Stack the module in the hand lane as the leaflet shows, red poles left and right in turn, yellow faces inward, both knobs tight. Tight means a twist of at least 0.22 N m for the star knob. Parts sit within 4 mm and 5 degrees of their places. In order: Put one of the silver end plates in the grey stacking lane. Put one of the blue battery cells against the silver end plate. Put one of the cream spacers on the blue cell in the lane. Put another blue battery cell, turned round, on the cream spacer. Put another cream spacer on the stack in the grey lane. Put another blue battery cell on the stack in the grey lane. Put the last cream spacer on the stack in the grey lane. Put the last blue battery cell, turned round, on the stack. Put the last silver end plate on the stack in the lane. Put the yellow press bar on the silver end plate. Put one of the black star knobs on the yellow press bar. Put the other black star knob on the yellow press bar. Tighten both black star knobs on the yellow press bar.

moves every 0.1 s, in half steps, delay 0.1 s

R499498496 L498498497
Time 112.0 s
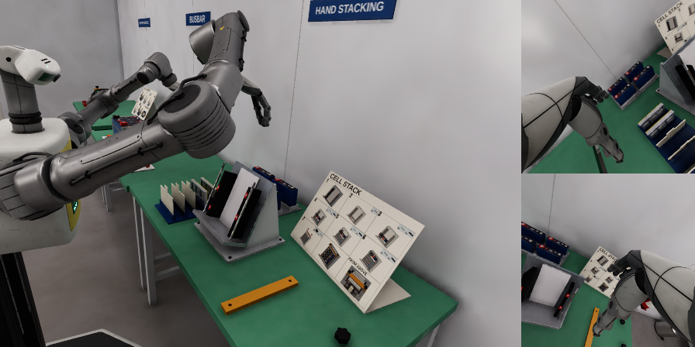C522 R492547472500600500592500540104t509490633i525612635m507613635r489613631e475527380 L427570580500600500408500460104t509510633i525388635m507387635r489387631e332565594

R509504488
R523512477
R542520462
R557526450
R567534440
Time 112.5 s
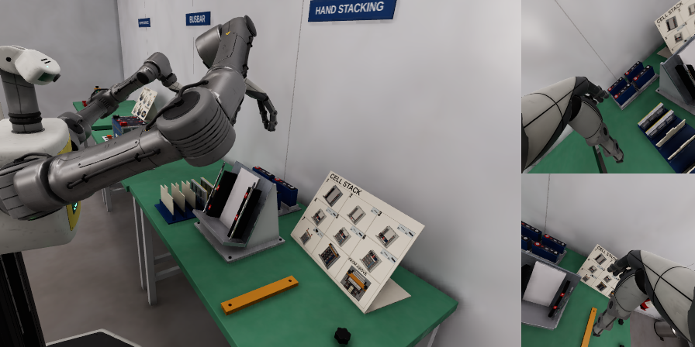C522 R498550467500600500592500540104t509490633i525612635m507613635r489613631e475529377 L427570580500600500408500460104t509510633i525388635m507387635r489387631e332565594

R572536436
R575536436
R575536436
R575538436
R574538435
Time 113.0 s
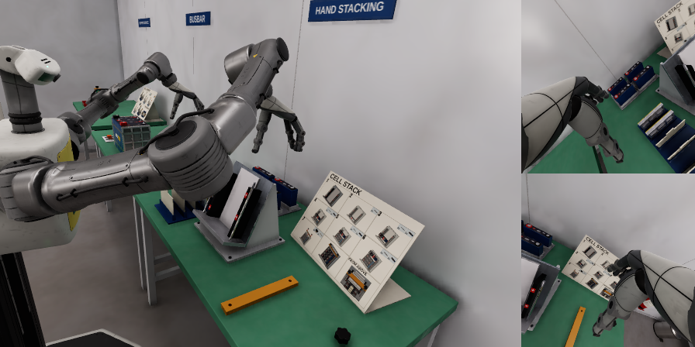C522 R517559452499600500592501540104t509490633i525612635m507613635r489613631e476538363 L427570580500600500408500460104t509510633i525388635m507387635r489387631e331565594

R572536439
R567532443
R556528451
R542522462
R524512476
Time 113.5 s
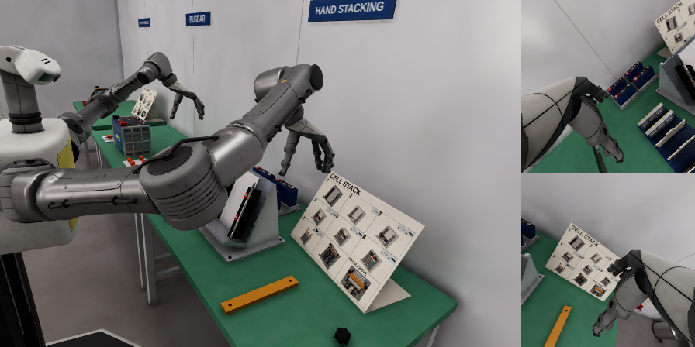C522 R534568438499600500592501540104t509490633i525612635m507613635r489613631e475545354 L427570580500600500408500460104t509510633i525388635m507387635r489387631e331565594

R511504489
hold
R497498500
hold
hold
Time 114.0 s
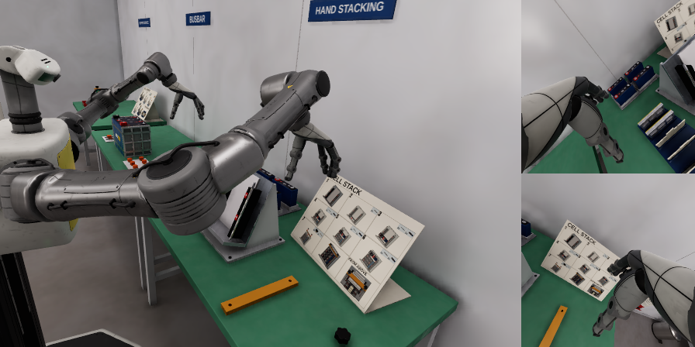C522 R536569436500600500592500540104t509490633i525612635m507613635r489613631e475547353 L427570580500600500408500460104t509510633i525388635m507387635r489387631e331565594

R498498497
R495496497
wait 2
R499498498
hold
L499498498
R499492498 L499492498
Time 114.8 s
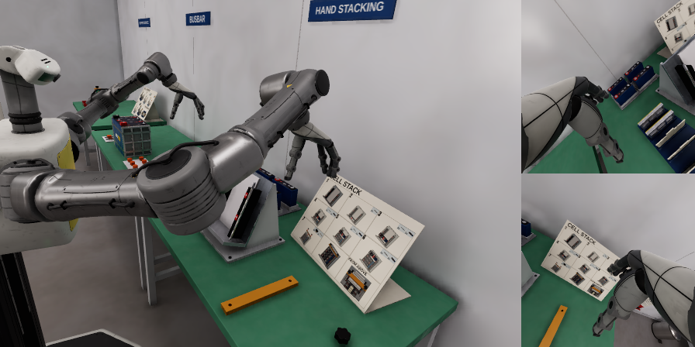C522 R536569436500600500592500540104t509490633i525612635m507613635r489613631e474546353 L427570580500600500408500460104t509510633i525388635m507387635r489387631e331565594

R498484497e501484502 L499482498e506488501
R496472498e501472502 L496472498e504474502
R496462498e501462502 L496462498e503464500
R496454498e502460506 L496454498e506460501
R499444498e503456508 L499446498e511456501
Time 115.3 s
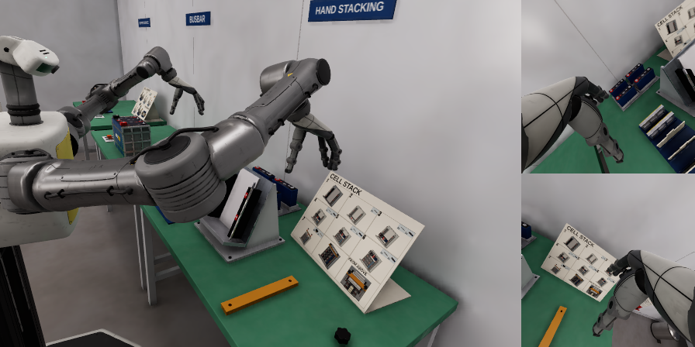C522 R536563436500600500592500540104t509490633i525612635m507613635r489613631e474541353 L427564580500600500408500460104t509510633i525388635m507387635r489387631e331560594

R500444500e503454508 L499444498e511454501
R499450498e502454503 L499450498e508456501
R498452497e502454503 L496452498e506456501
R498448497e502454503 L496448498e506454501
R499450498e501454504 L496448498e506454501
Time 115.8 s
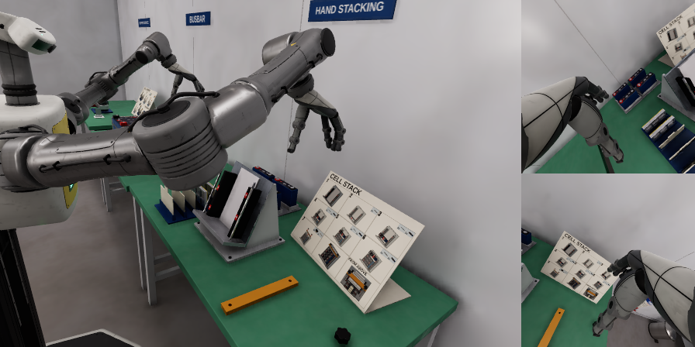C522 R536550436500600500592500540104t509490633i525612635m507613635r489613631e474529353 L427550580500600500408500460104t509510633i525388635m507387635r489387631e332548594

R497456500e501458504 L498454497e506458501
R499462498e502464503 L499462498e506464501
R499458498e502462503 L499460498e506464501
R499456498e502460503 L499458498e506462501
R496454498e502458503 L496454498e506460501
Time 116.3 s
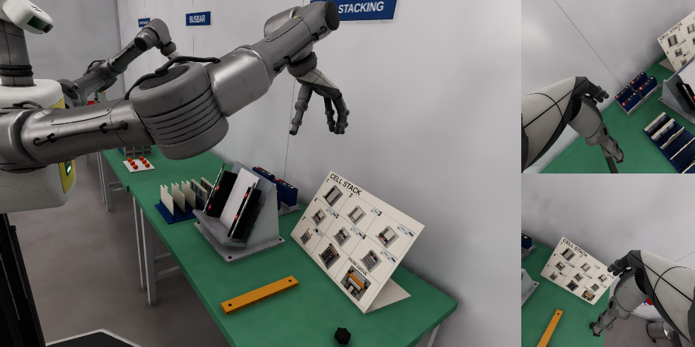C522 R536539436500600500592500540104t509490633i525612635m507613635r489613631e474518353 L428539580500600500408500460104t509510633i525388635m507387635r489387631e332537594

R496454498e502458503 L496454498e506458501
R496452498e502456503 L498454497e506458501
R499452498e502456503 L498452497e508456501
R499450498e502454503 L499450498e508456501
R499452498e502456503 L497450500e506456501
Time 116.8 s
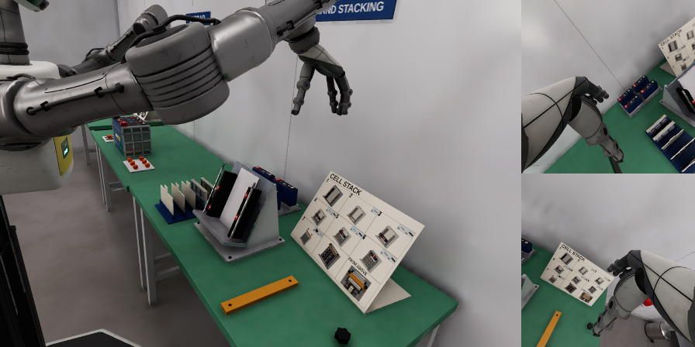C522 R536527436500600500592500540104t509490633i525612635m507613635r489613631e474506353 L427528580500600500408500460104t509510633i525388635m507387635r489387631e332525594

R498452497e502456503 L496452498e506456501
R498450497e502454503 L496450498e506454501
R498452497e502454503 L498452497e506456501
R497458500e502456503 L499458498e503458500
R497470500e501466502 L498470497e501466502
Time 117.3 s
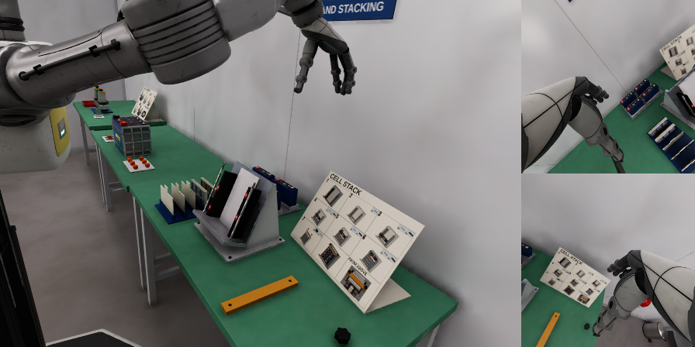C522 R536515436500600500592500540104t509490633i525612635m507613635r489613631e474494353 L428516580500600500408500460104t509510633i525388635m507387635r489387631e332513594

R498480497e502480503 L497480500e504480502
R498490497 L497490500
hold
hold
L498496497 B500501497
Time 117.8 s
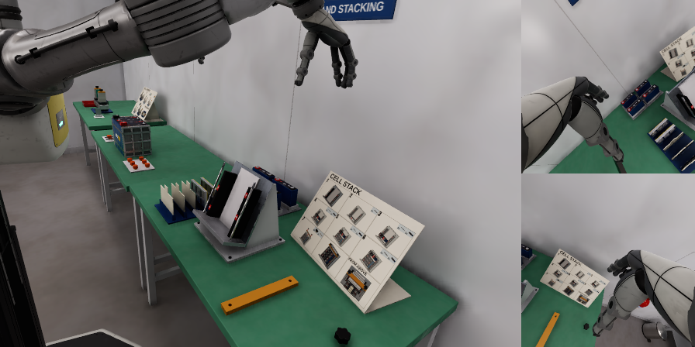C522 R536512436500600500592500540104t509490633i525612635m507613635r489613631e474489353 L428513580500600500408500460104t509510633i525388635m507387635r489387631e331508594

B498505488
B496511475
B494517462
B493523450
B491527440
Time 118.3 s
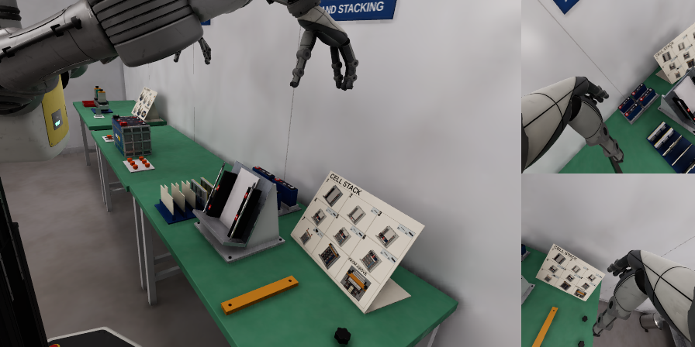C522 R532512424500600500595500532104t509490633i525612635m507613635r489613631e466489348 L436512576500600500405500467104t509510633i525388635m507387635r489387631e339508597

B490531431
B490534424
B490536420
B489536419
B489536421
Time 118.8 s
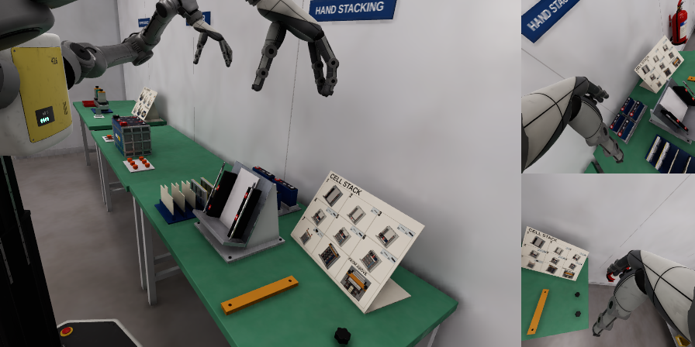C522 R512512391500600500600500507104t509490633i525612635m507613635r489613631e431489334 L458512563500600500400500493104t509510633i525388635m507387635r489387631e369508608

B489535424
B490532429
B491528436
B493523447
B494518459
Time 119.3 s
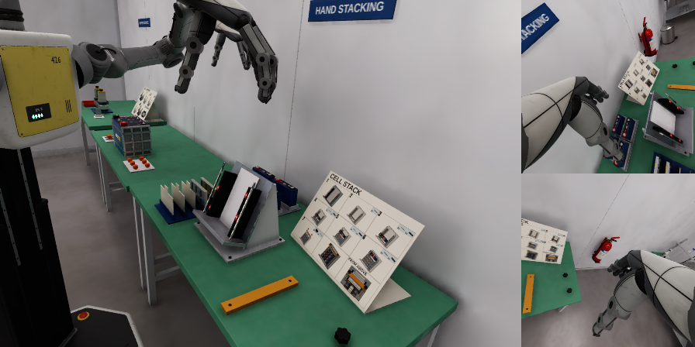C522 R485511365500600500598500482104t509490633i525612635m507613635r489613631e391489330 L475512545500600500402500518104t509510633i525388635m507387635r489387631e402508610

B496512472
B498506486
hold
hold
hold
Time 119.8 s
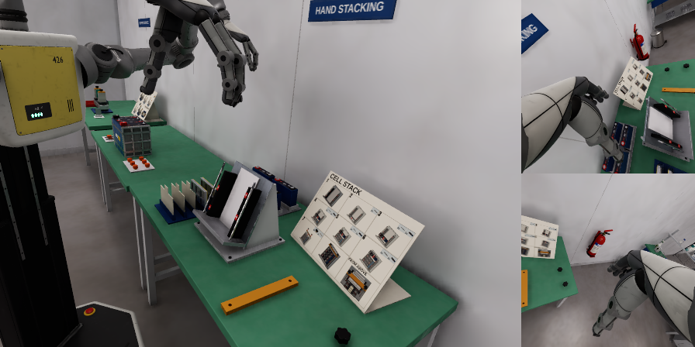C522 R478512359500600500597500475104t509490633i525612635m507613635r489613631e378489331 L480512539500600500403500525104t509510633i525388635m507387635r489387631e413508609

hold
hold
L496518508500496500500t500498501i500502501m500502500r500502500
L494542515500492503500t501494501i500506501m500506500r500506500
L493570523501488504500t501491500i500509500m500509500r500509500
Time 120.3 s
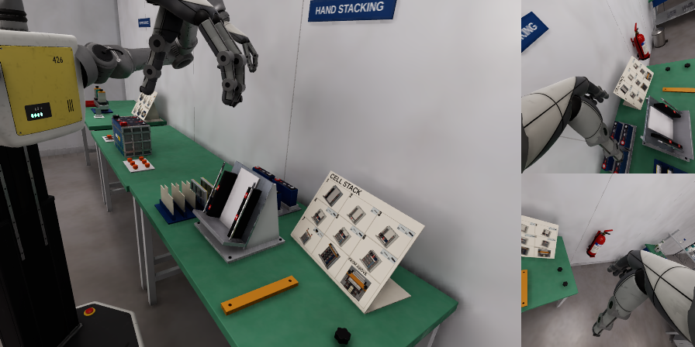C522 R478512359500600500597500475104t509490633i525612635m507613635r489613631e378489331 L480516540499600500402499522101t509507634i525391636m506390635r489389631e410509610

L491588530502484506500t502490500i500508499m500511500r500510500
L489600534502480506500t502490500m500511500r500511500
L486606534501480504500t502490500i500505499m500511500r500511500e463542521
L484608535501480504500t502490500i500507500m500511500r500511500
L483610536501478504500t502489500i500510500m500511500r500511500
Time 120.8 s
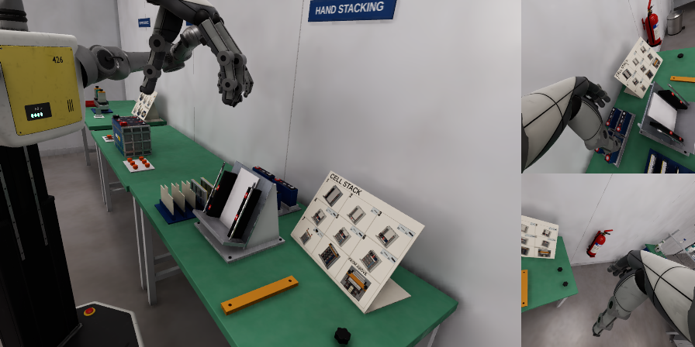C522 R478512359500600500597500475104t509490633i525612635m507613635r489613631e378489331 L478539547495600500400495508073t511493634i525401635m506405635r489405631e402514615

L479608534501478504500t502489500i500511500m500511500r500511500
L476610534501478504500t502490500i500511500m500511500r500511500
L473606534501480502500t501491500i500511500m500511500r500511500
L470606533501480502500t501491500i500511500m500511500r500511500
L466608531501478502500t501492500i500511500m500505500r500505500
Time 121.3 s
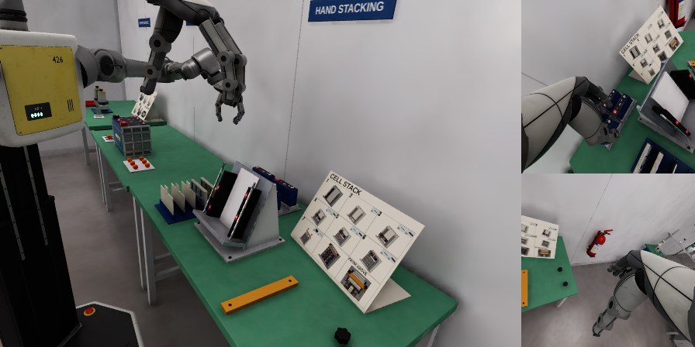C522 R478512359500600500597500475104t509490633i525612635m507613635r489613631e378489331 L473567556492600498401492489041t514478634i525419635m506423635r489422631e392528619

L465608530502478499500t500501500i500501500m500501500r500504500
L464606528502478499500t500491498i500505499m500504499
L462604530502478499500t500501500i500501500m500502500
L461604528503478498500t500497500i500504500
L458606525502478496500t500490498i499506499m500503499
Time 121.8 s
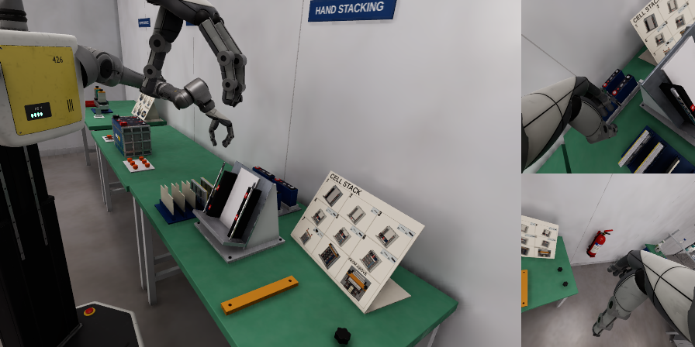C522 R478512359500600500597500475104t509490633i525612635m507613635r489613631e378489331 L463597565493600497406492468027t515471634i525427635m506429635r489428631e376549619

L456606522502476496500t500501500i500500501m500499500
L456606522503476495500t500498500i500501500m500501500
L461602518505478493500t499505502i501498501m500498501
L467598513505478493500
L478580507503482495500e473558468
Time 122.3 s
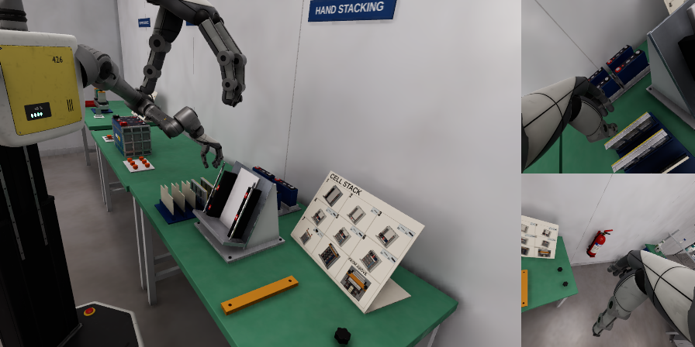C522 R477511359500600500597500475104t509490633i525612635m507613635r489613631e378489331 L454622569497600499413497451024t515469634i525429635m506429635r489428631e364564614

L487560503503486495500e485544474
L493532501502492496500
hold
hold
hold
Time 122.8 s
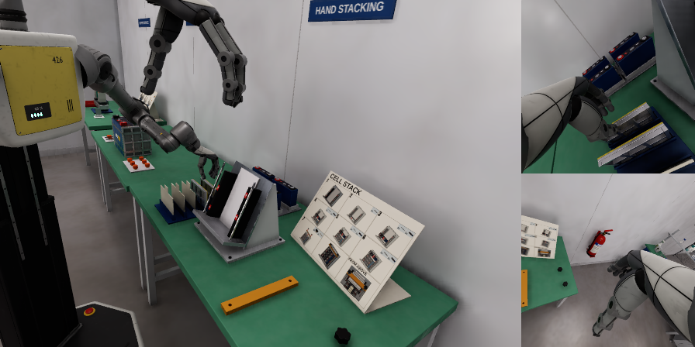C522 R478512359500600500597500475104t509490633i525612635m507613635r489613631e378489331 L452633570500600500417500444026t515470635i525428636m506428635r489428631e359574609

hold
hold
L498496501
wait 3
L499520498
L500538497
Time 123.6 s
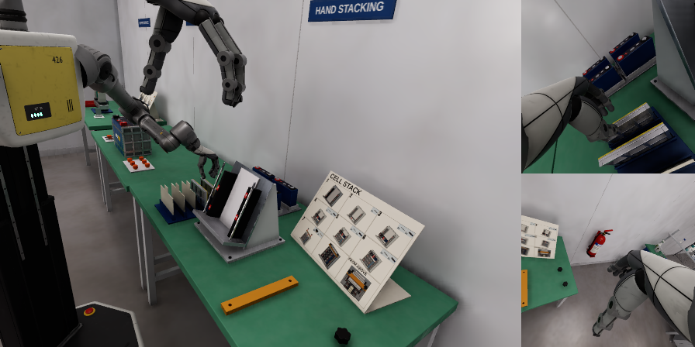C522 R478512359500600500597500475104t509490633i525612635m507613635r489613631e378489331 L452632570500600500417500444026t515470635i525428636m506428635r489428631e359573609

L500544497
L499536498
L497530500
L496524501e502508493
L497514500
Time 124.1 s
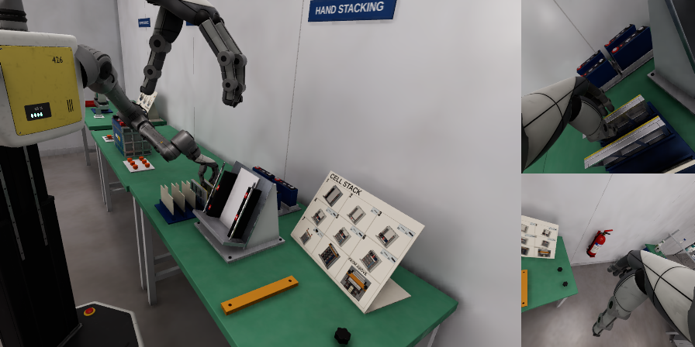C522 R478512359500600500597500475104t509490633i525612635m507613635r489613631e378489331 L452643570500600500417500444026t515470635i525428636m506428635r489428631e358578605

hold
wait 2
Lt501495500i500504500m500504500r500504500
Lt501493500i500506500m500505500r500505500
Li500506500m500506500r500505500
Lt501495500i500506500m500506500r500505500
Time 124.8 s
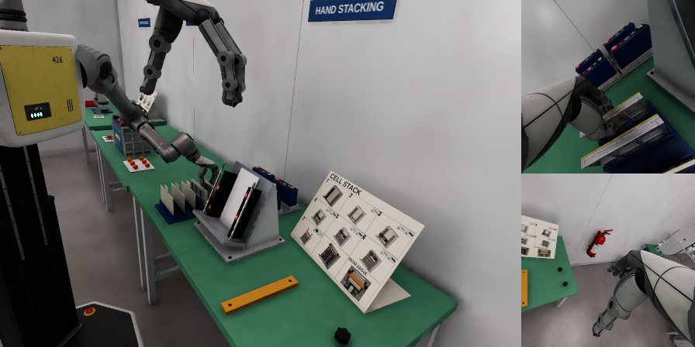C522 R478512359500600500597500475104t509490633i525612635m507613635r489613631e378489331 L452644570500600500417500444019t516467635i525431636m506431636r489431631e358579605

Lt501495500i500506500m500506500r500505500
Lt501495500i500506500m500506500r500505500
Lt500499500m500501500r500505500
Lt501493497i499505498m500502498r500507500
Lt502485494i498507496m500504497r500502499
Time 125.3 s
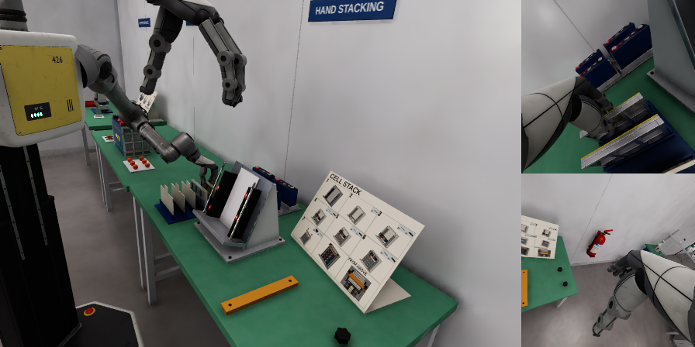C522 R478512359500600500597500475104t509490633i525612635m507613635r489613631e378489331 L452644570500600500417500444008t516463635i526438636m506438636r489438632e358578605

Lt502478492i498509496m500505498r500503499
L497490500t502480493r500504498
L497472500t502482493i498510496r500504498
L500462500502500499500t501483494m499505497r500505498
L502462503503500495500t501483494
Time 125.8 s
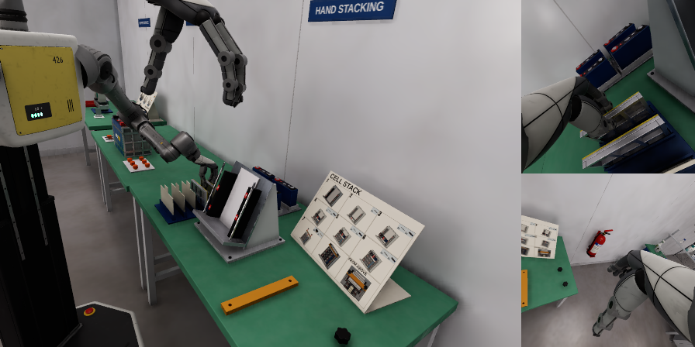C522 R478512359500600500597500475104t509490633i525612635m507613635r489613631e378489331 L452641570500600500417500444006t517460634i525439635m507438635r489438632e358577606

L505466503505500491500t501483494
L507472505507500489500t501483494m500505498
L509478505507500489500t500486495i499511496
L509482508509500488500t500487495
L509480508509496488500t500487495e505504496
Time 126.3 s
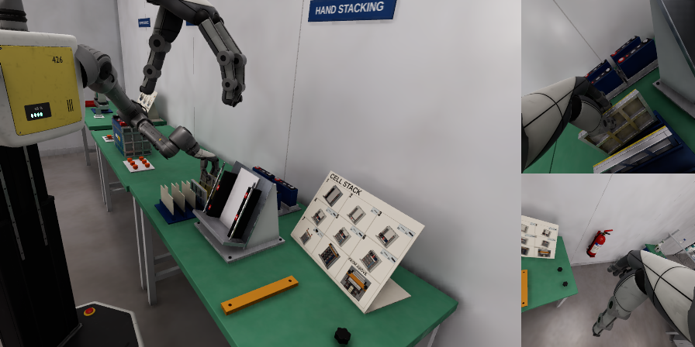C522 R477511359500600500597500475104t509490633i525612635m507613635r489613631e378489331 L455635571507600505417509444002t517457633i524439635m506440634r489441631e358577606

L509476508510492487500t500487495e508508494
L509466505512486486500t500486495m500503499
L504452505515480483500t500486495
L489432493516476482500t499486495i498510496
L467416477518478481500t499486495r500503499e509530475
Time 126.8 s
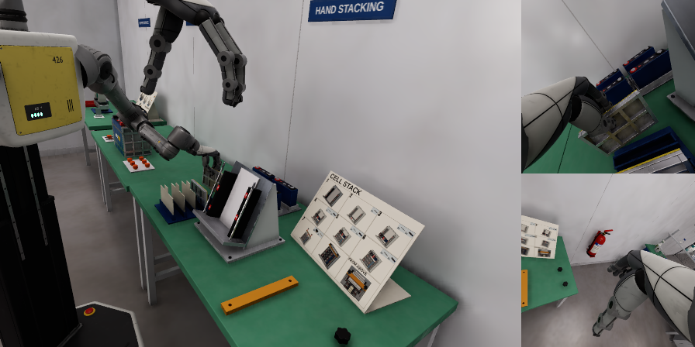C522 R478512359500600500597500475104t509490633i525612635m507613635r489613631e378489331 L458628574518597516425524439002t517458633i525439635m506440635r489441631e358580604

L449410461516484485500t499486495e509528475
L438416447514490489500t499486495e500542462
L433426433509496493500t499486495e484566431
L432438423509500495500t499486495e473584404
L438450414508506497500t499486495e468586385
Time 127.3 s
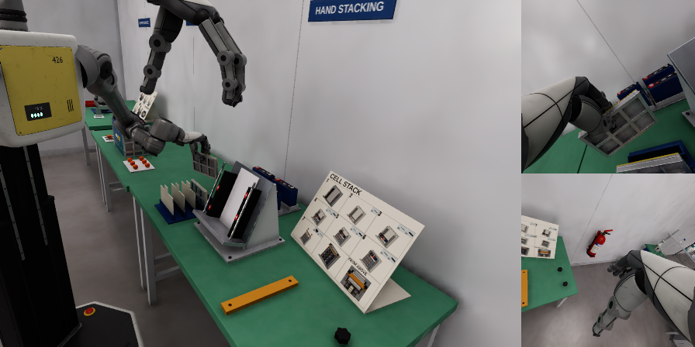C522 R478511359500600500597500475104t509490633i525612635m507613635r489613631e378489331 L446607564528591530437541434002t517458633i524439635m506440635r489441631e357590595

L442464403508510497500t498487495e466582372
L451476396506512495500t498487495e458574362
L462490390506514495500t498487495e449560357
L474504386508514494500t498487495r500503499e445542365
L486516384509516493500t498487495e464524396
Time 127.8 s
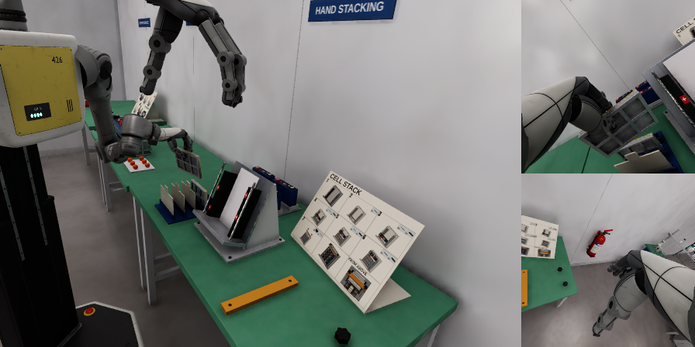C522 R478512359500600500597500475104t509490633i525612635m507613635r489613631e378489331 L434599540534588534434548442002t517458633i524439635m506440634r489441631e346609563

L497526386510516490500t498487495m500502499e491516433
L508534390509516488500t497487495r500503498e513512455
L519542394509514485500t497487495e524512463
L525548399512514483500t497487495e534510466
L531554400514512479500t497487495e541510465
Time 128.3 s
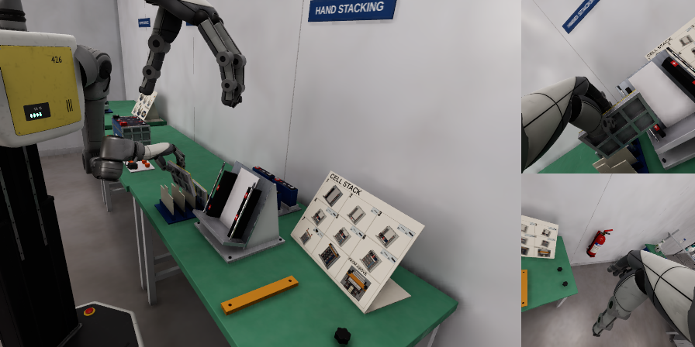C522 R477512358500600500597500475104t509490633i525612635m507613635r489613631e378489331 L434606511546580537433559455002t517458633i524439635m506440634r488442631e344613545

L536556403516512475500t497487495r500502499e553510464
L541558412519510472500t497487495
L542554427519508470500t497487495
L538546445519506470500t496487495
L528536465516504472500t496487495
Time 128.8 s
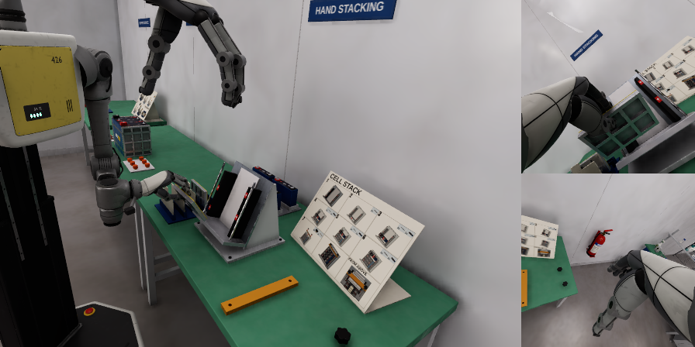C522 R477512358500600500597500475104t509490633i525612635m507613635r489613631e378489331 L445619488566560545446579472002t517458633i524440635m506440634r488441631e357616536

L519524482514502476500t496487495
L511514494511500481500t496487495e522500486
L504506499507500489500t496487495e507500489
Lt496487496i499509497
Lt495487496
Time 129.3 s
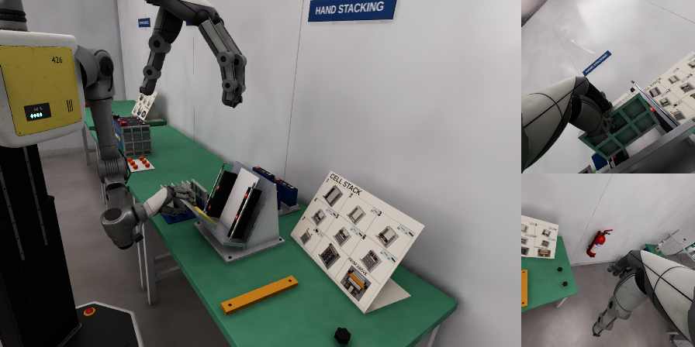C522 R477512358500600500597500475104t509490633i525612635m507613635r489613631e378489331 L450624483576541551463591483002t517458633i524440635m506440634r488441631e364616531

Lt495487496
Lt495486495
Lt495486495
Lt495486495
L498498504t495486495
Lt495486495
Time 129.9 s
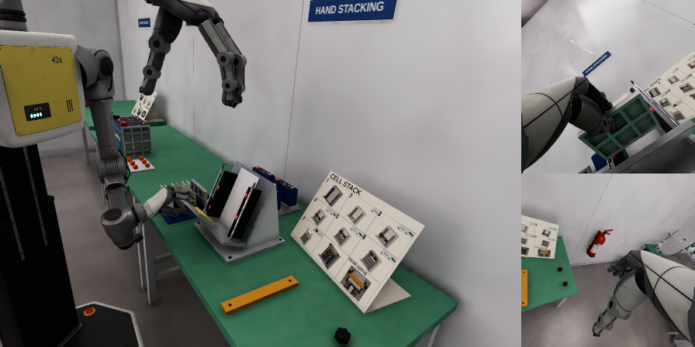C522 R478512358500600500597500475104t509490633i525612635m507613635r489613631e378489331 L450624483576541551462591483002t517459633i524440635m506440634r488441631e364616531

Lt495486495
Lt494486495
Lt494487495
L501500504t494487495
L515508516500506497500t494487495
L531516527498510497500t494487495m500501500
L536530530499508498500t494487495
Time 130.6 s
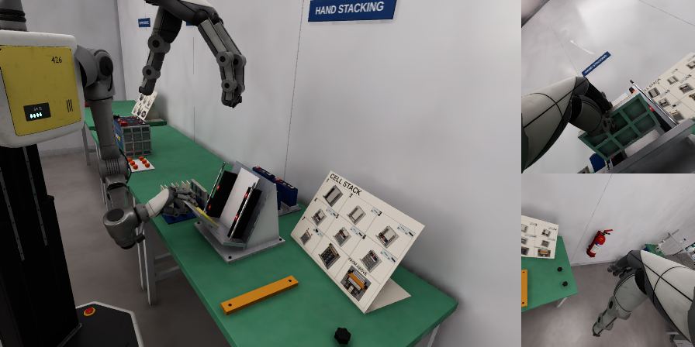C522 R477512358500600500597500475104t509490633i525612635m507613635r489613631e378489331 L453626485577540549463591484002t517459633i524440635m506440634r488441631e365616533

L531540527t494487495
L522546518503500500500t494487495
L513544510t494487495
L505536506501498502500t494487495
L502528506501498502500t494487495
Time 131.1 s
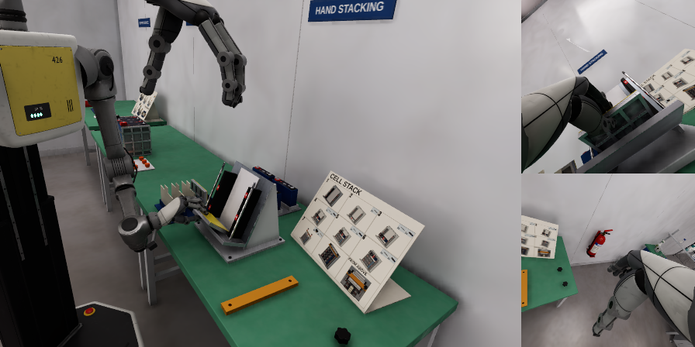C522 R477512358500600500597500475104t509490633i525612635m507613635r489613631e378489331 L460637490578540548463592485003t517459633i524440635m506440635r488442630e369615535

L501524504502498503500t494486495
L501524504t494486495
L500516503500498503500t494486495
Lt494485495
Lt494485494
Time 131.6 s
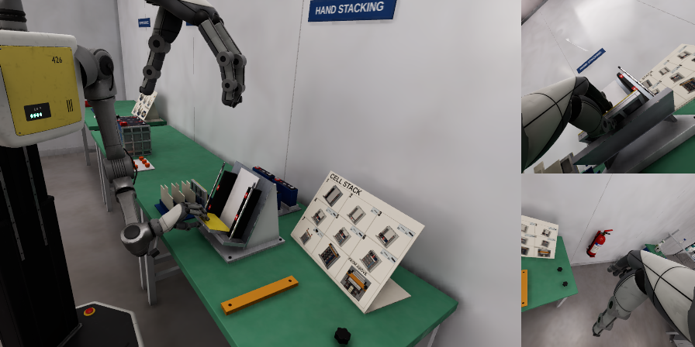C522 R478512358500600500597500475104t509490633i525612635m507613635r489613631e378489331 L460642490577540550462591486004t517460634i525439635m506440635r488442630e370615533

Lt494485494
Lt495488496i499507497r500501500
Lt498496499i500502499m500501500
Lt500501500i500499500m500499500r500499500
hold
Li500499500m500499500r500499500
Lt500501500m500499500r500499500
Lt500503500i500497500m500497500r500497500
Lt499507500i500492500m500492500r500491500
Lt498510500i500489500m500489500r500489500
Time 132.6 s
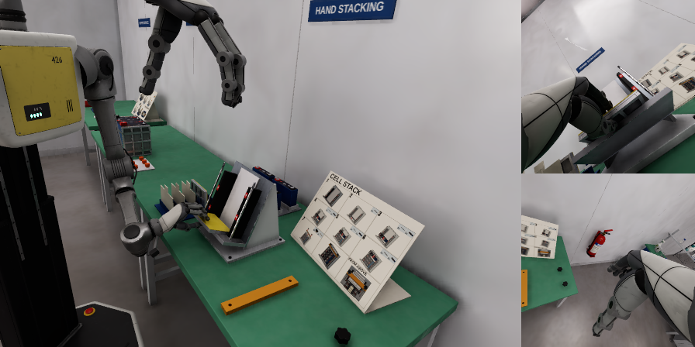C522 R477512358500600500597500475104t509490633i525612635m507613635r489613631e378489331 L460642490577540550461591486010t516463634i525436636m506438635r488440630e370615532

Lt498510500i500491500m500490500r500488501
Lt499506500
Lt500501500
L496498501
L483490491t500499500
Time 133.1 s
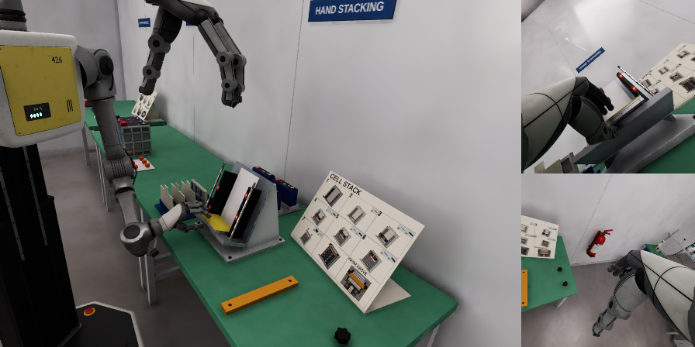C522 R477512358500600500597500475104t509490633i525612635m507613635r489613631e378489331 L460642490577540550461591486033t515474634i525425636m507425635r488425631e370615532

L470480481
L469466483497500505500
L478454494491500512500
L501430517487498515500
L521412537485498517500
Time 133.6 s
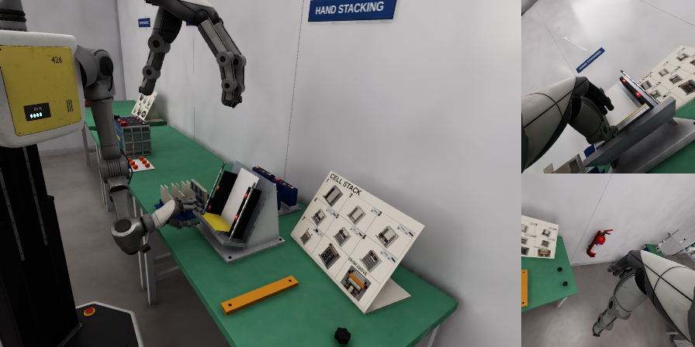C522 R477512358500600500597500475104t509490633i525612635m507613635r489613631e378489331 L455636487575545548457589483032t515473634i525425636m507425635r488425631e365616533

L539402550486498518500
L547406557488498517500e521496534
L552410563488498514500e543492535
L557416567490498513500e547492531
L560422570490498513500e546492523
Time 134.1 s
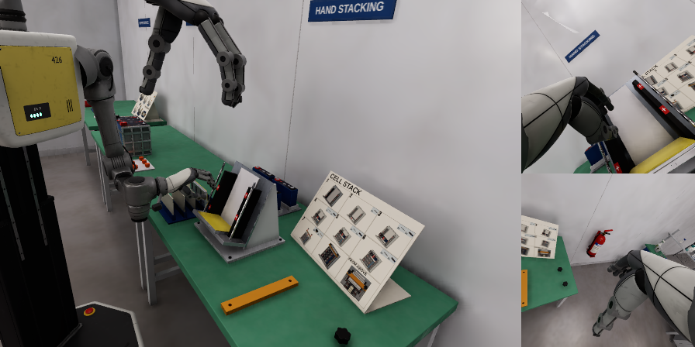C522 R478512358500600500597500475104t509490633i525612635m507613635r489613631e378489331 L465612500565564542443577471032t515473634i525425636m507425635r488425631e369614543

L562428573490498516500e548490516
L565432576490498516500e555488515
L569440578488498514500e562484515
L572448583488498514500e566482517
L575454586490496516500e569478520
